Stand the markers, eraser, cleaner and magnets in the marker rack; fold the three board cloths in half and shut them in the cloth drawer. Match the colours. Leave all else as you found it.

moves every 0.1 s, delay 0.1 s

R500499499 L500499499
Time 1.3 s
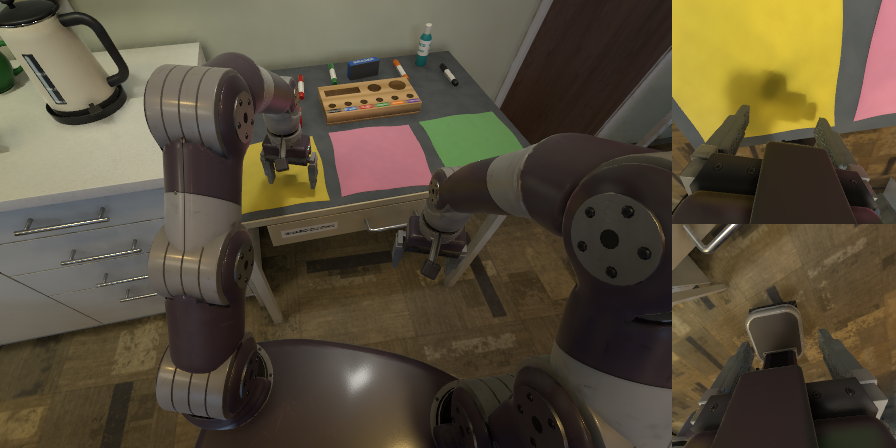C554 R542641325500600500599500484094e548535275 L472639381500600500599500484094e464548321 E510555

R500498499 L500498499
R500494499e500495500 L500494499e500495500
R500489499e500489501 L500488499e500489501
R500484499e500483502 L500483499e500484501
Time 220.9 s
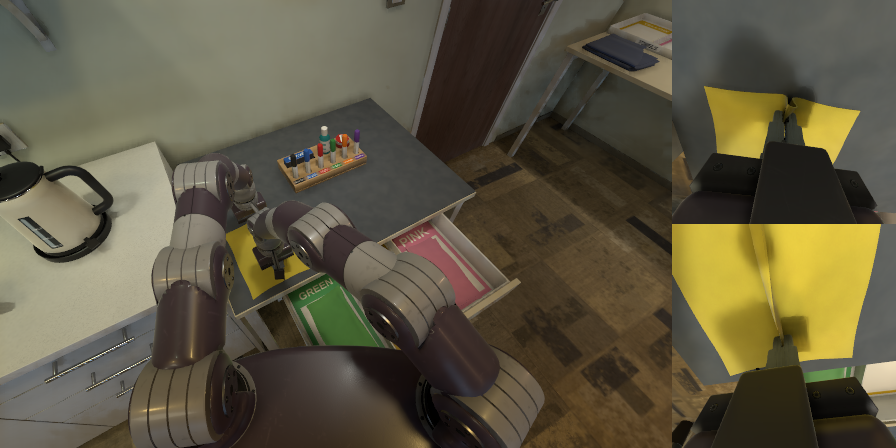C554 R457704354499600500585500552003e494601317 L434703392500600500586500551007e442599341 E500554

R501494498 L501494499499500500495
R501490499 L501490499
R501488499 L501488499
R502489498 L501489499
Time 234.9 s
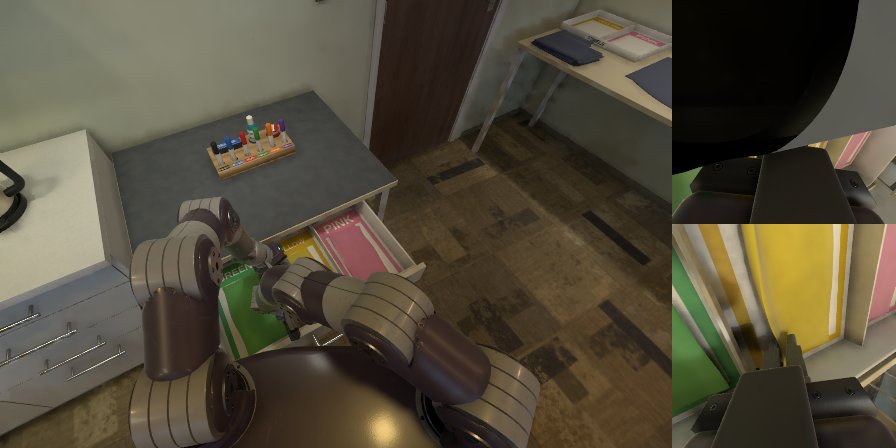C554 R479729334537590522577457546021e487618301 L457730372535590528577456546022e441613332 E500554

R500497499500500500506 L500497499500500501506
R499496498499500501500 L499496498
R498495497499500502500 L497494497499500502500
R497493496498500503500 L496492496498500504500
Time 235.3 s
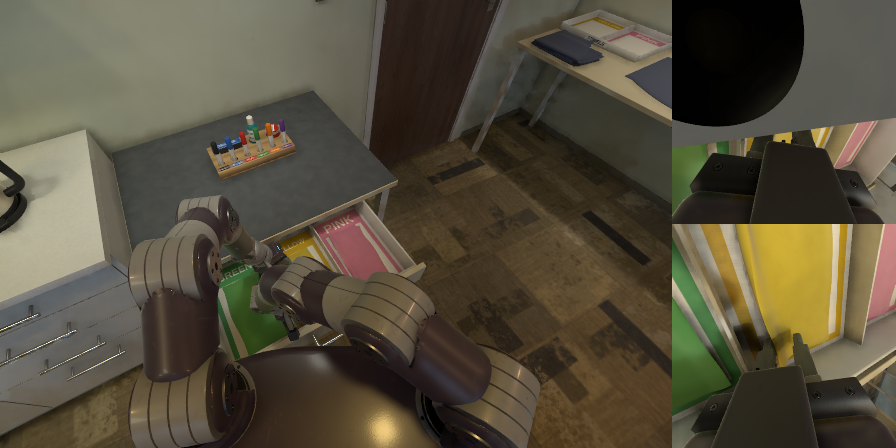C554 R478728334537590522578457546027e487617301 L456729372534590527578457546028e441612332 E500554

R496490496498500504500 L496490496497500504500
R496485497498500503500 L496486497497500503500
R496481498498500502503 L496481497498501502503
R497478498499500502500 L496477497499501502500
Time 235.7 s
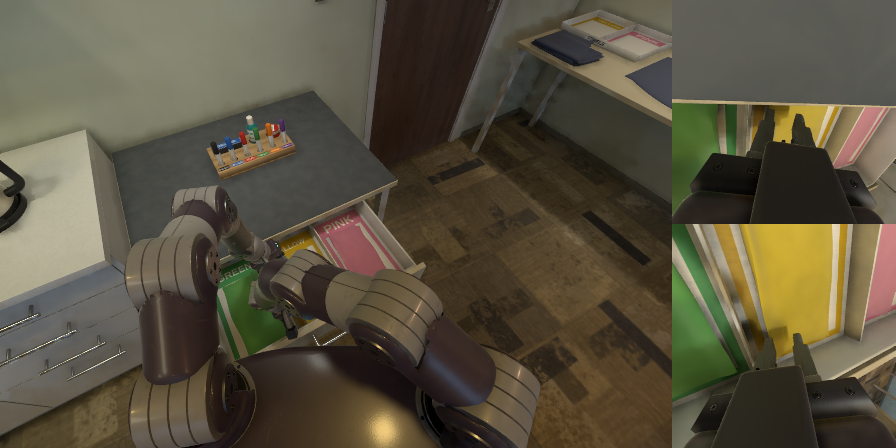C554 R476723333532593519580462547029e487611301 L454724371529593524580463547029e441606332 E500554

R499476498499500502500 L495473495498500501508
R501473497 L494469492498500501500
R503469497 L491467488498501501512
R505466497 L488466486497501500500
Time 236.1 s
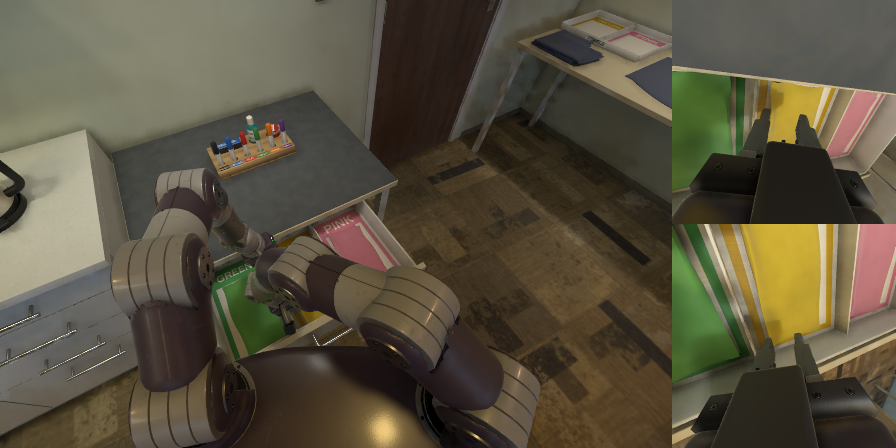C554 R475712332530594518580465548030e489601301 L451712368528594522581465547050e440595331 E500554

R508467495499500500497 L486465483496501500511
R513472491498501500507 L485464481496501501500
R520478486498501500494 L484463479495501502508
R526483482498501499500 L482465477494501502500
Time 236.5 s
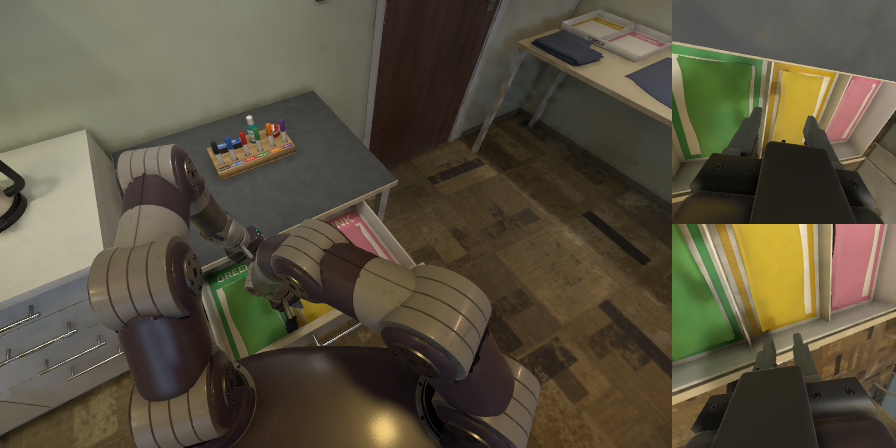C554 R480700329529594517581466548026e493588299 L445697362527595517582468548070e436579327 E500554

R529488479497501499494 L481468474493501503508
R530493478497501499500 L480469473493501504500
R530498478497501499495 L478471472492501504508
R528503479497501499500 L478474470492501504500
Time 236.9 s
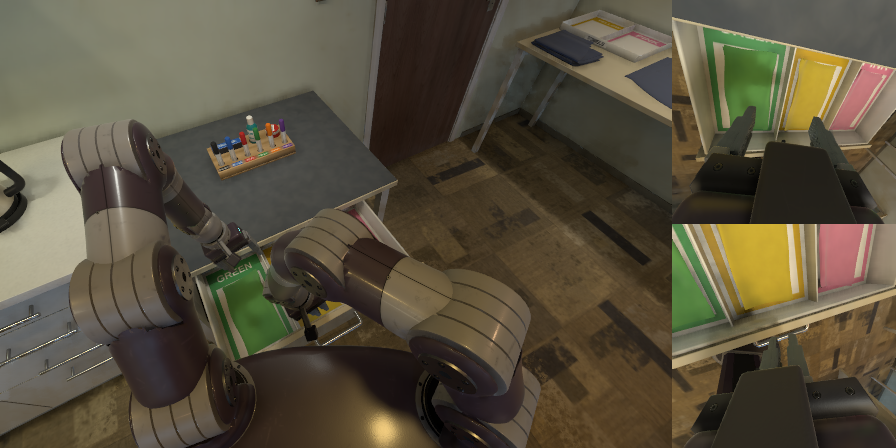C554 R491695321530594513581467549008e498579296 L436683351523597509584476549086e433565321 E500554

R526506480497501499500 L478479468491501505507
R524507482498501499500 L478483467491501505500
R521506485498501500492 L481487471492501504500
R515504489 L487491479494501503500
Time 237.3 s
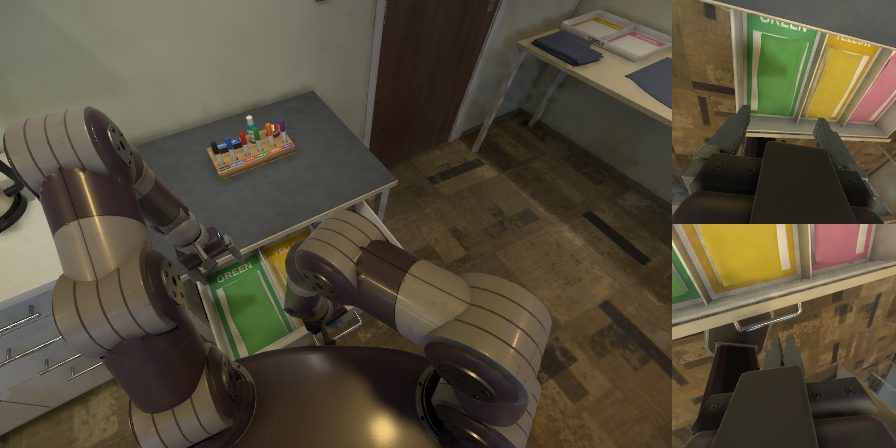C554 R502698314531595510581468549000e502577295 L426675338517598498585486550092e430556313 E500554

R509502493 L492495488496500503500
R504501497 L497498494
hold
hold
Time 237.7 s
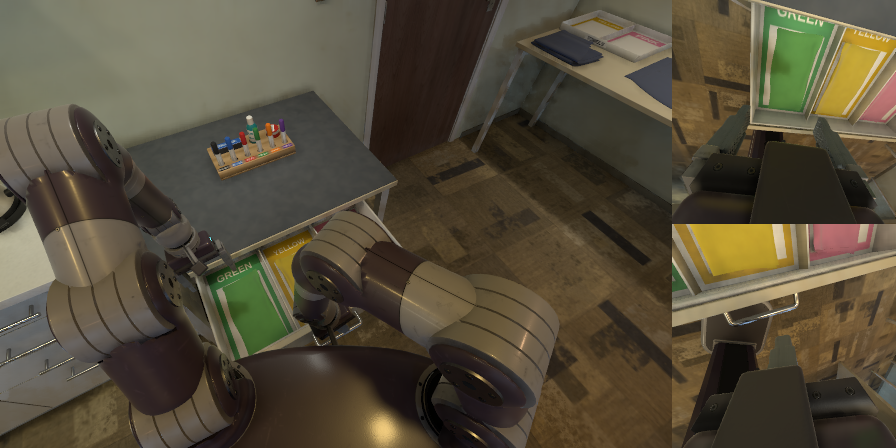C554 R505699311531595509582469549000e503578294 L423673334515599493586491551092e429554311 E500554

hold
hold
hold
L502499499
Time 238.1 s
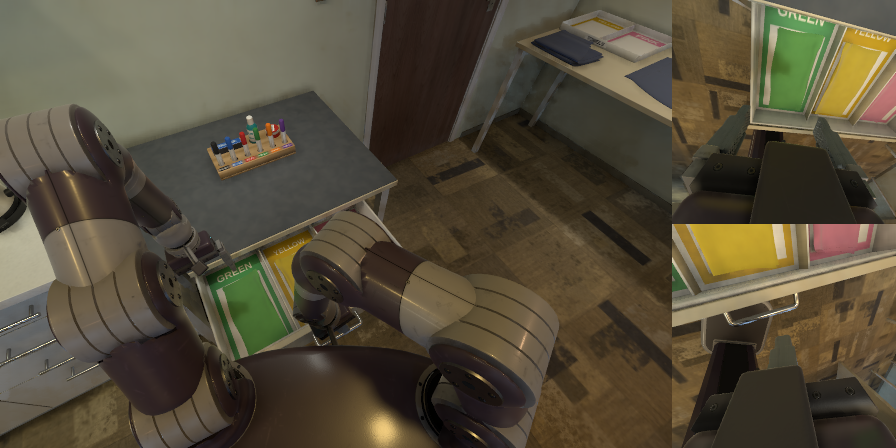C554 R505699311531595509582469549000e503578294 L423673334514599493586491551092e429554311 E500554

hold
hold
hold
R502504497
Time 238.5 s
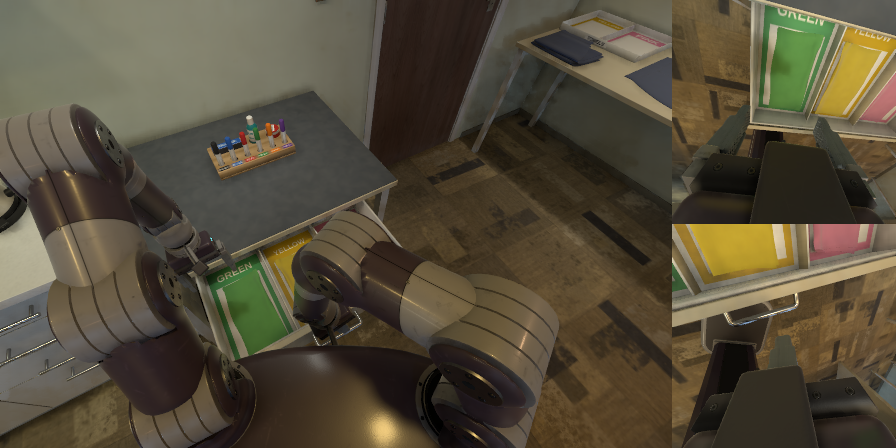C554 R505699311531595509582469549000e503578295 L424673334514599493586491551092e429554311 E500554

R504510495
R506518493500500501500
R508525490501500502500
R508529489
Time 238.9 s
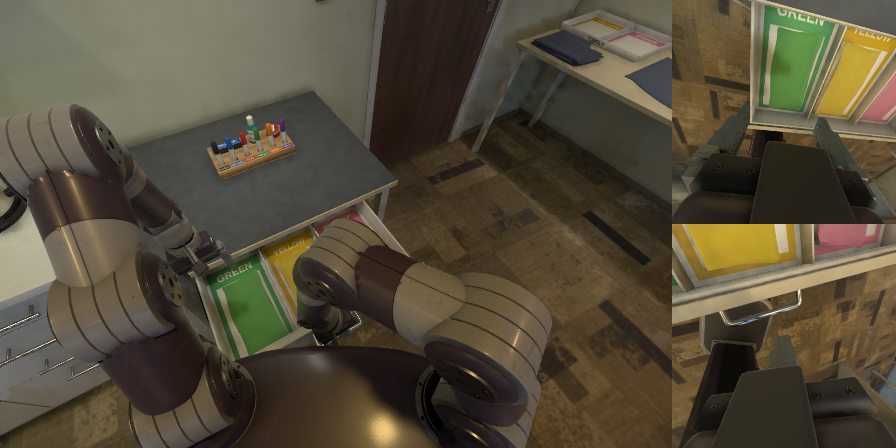C554 R506705309530595509582469549000e502581295 L424673334514599493586491551092e429554311 E500554

R507529490501500502500
R505528494501500503500
R502525497
R501523499501499502500
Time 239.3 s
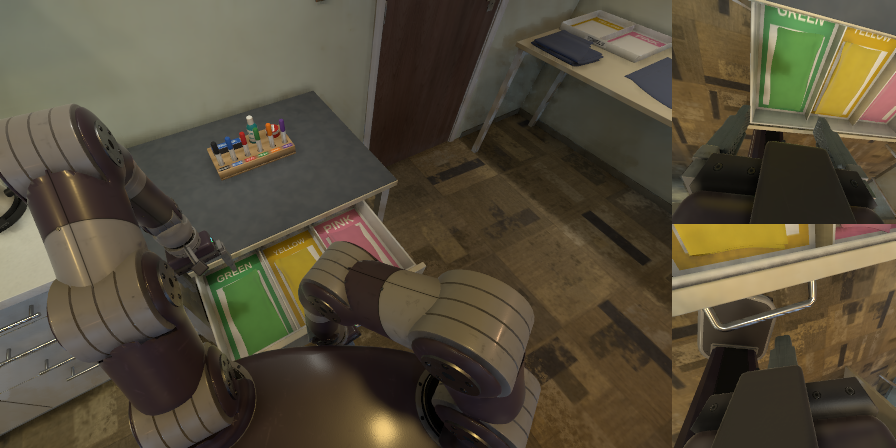C554 R509718306528595510583471548000e502593294 L424673334514599493586491551092e429554311 E500554

R500522501
R499519503
R498514504501500502500
R497508506
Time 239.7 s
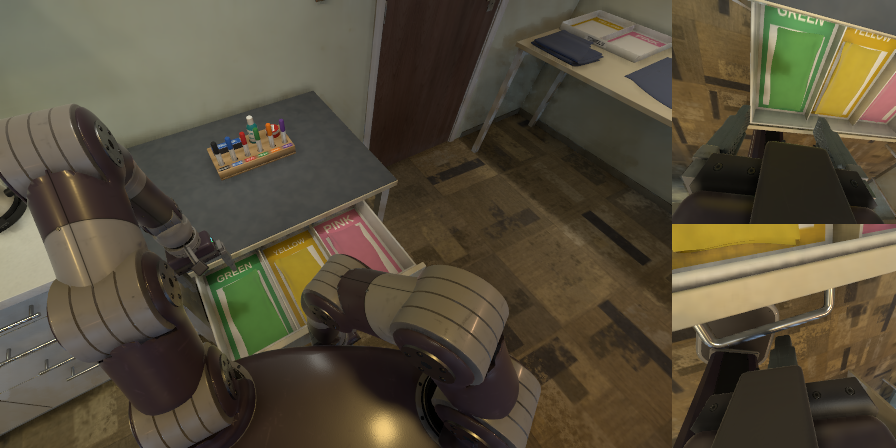C554 R508727307527596511583471549000e502602294 L424673334514599493586491551092e429554311 E500554

R497503507
R495500508501499501500
R494499510
R492499513501500501500
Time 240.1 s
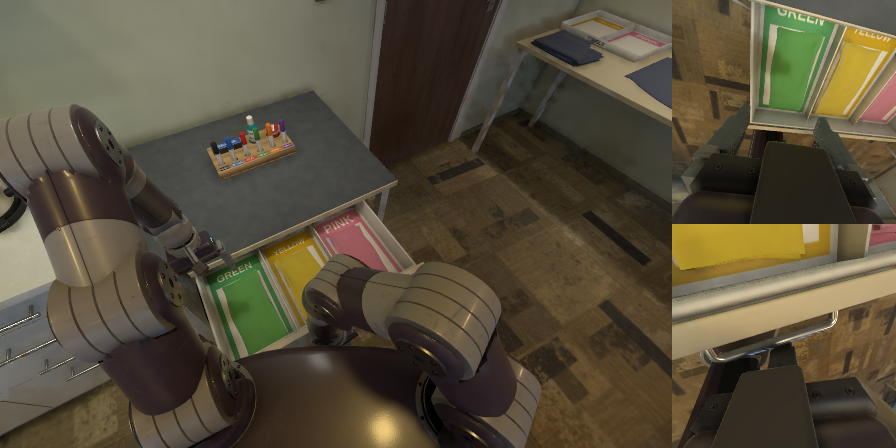C554 R507729310525596512583472549000e502605296 L424673334514599493586491551092e429554311 E500554

R490500517502500502500
R489500519 L501499500
R487500521502499502500
R486500524502499502500
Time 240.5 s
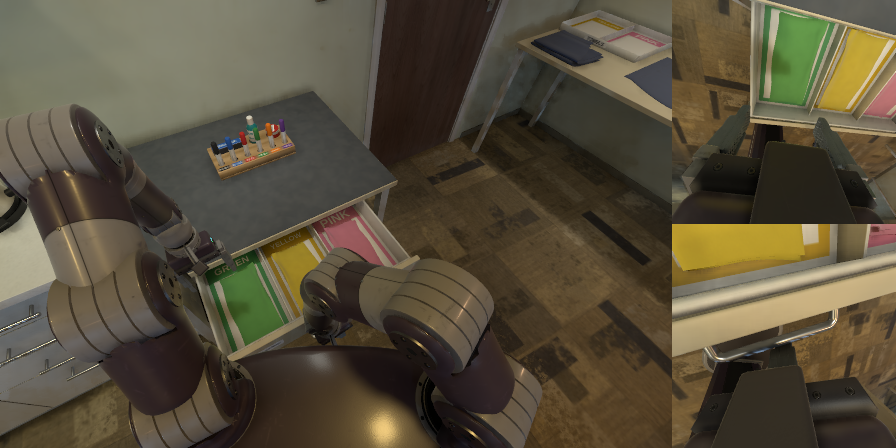C554 R503729318524596513583473549000e501605299 L424673334514599493586491551092e429554311 E500554

R484500526503499503500
R483500528503499503500
R483499529503499503500
R483499529503499503500
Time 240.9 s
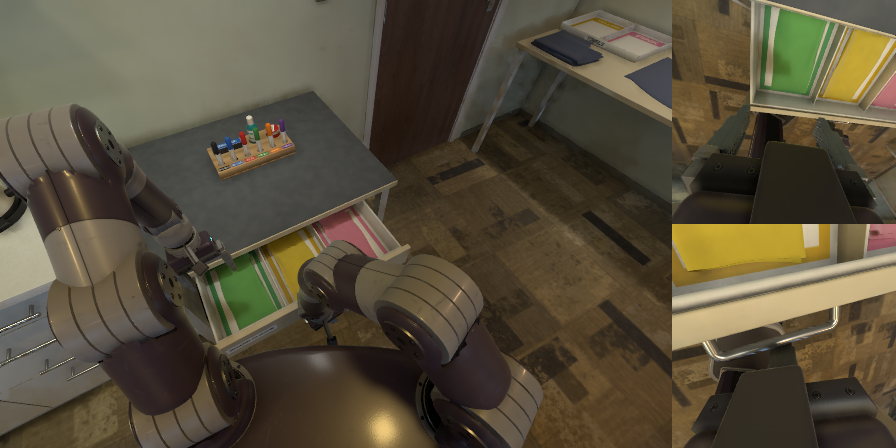C554 R496729329520596517583474549000e501607304 L424673334514599493586491551092e429554311 E500554

R483498528503499503500
R482498528503499503500
R482498529504499503500
R483499528504499503500
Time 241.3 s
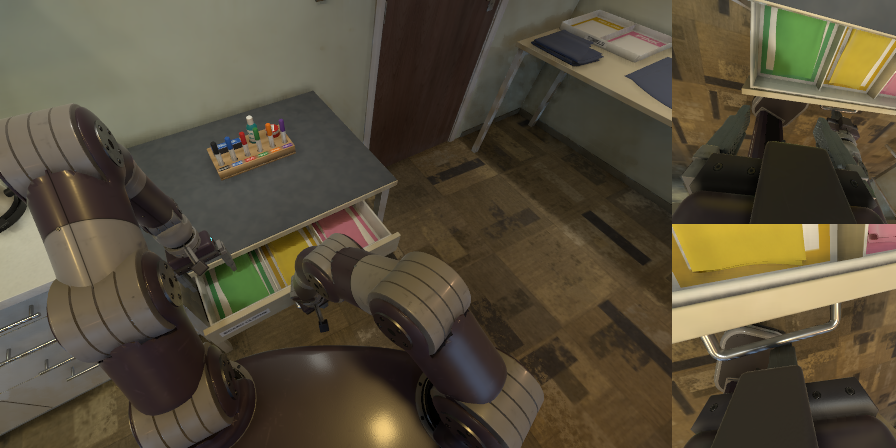C554 R489729340516596520584475549000e500610308 L424673334514599493586491551092e429553311 E500554

R484499527503499504500
R485500527503499504500
R486500528504499503500
R486499527503499503500
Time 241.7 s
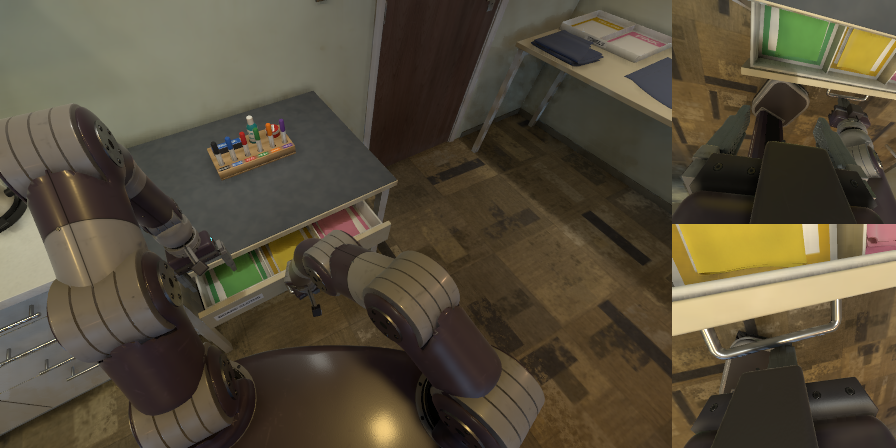C554 R482730352512596525584477549000e499613312 L424673334514599493586491551092e429554311 E500554

R486499526503499504500
R486499526503499504500
R486498525503499503500
R487498523503499503500
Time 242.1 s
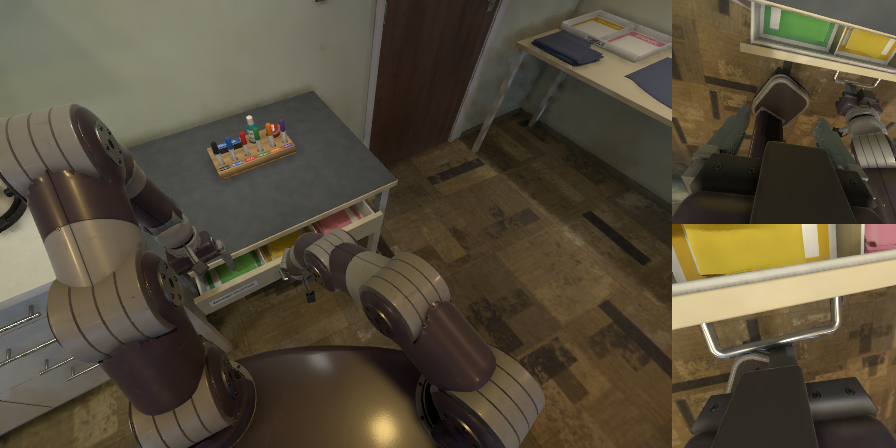C554 R476730363507596528585479549000e499618316 L424673334514599493586491551092e429553311 E500554

R489498520503499503500
R490498517
R491498515502500501500
R492498513502499502500
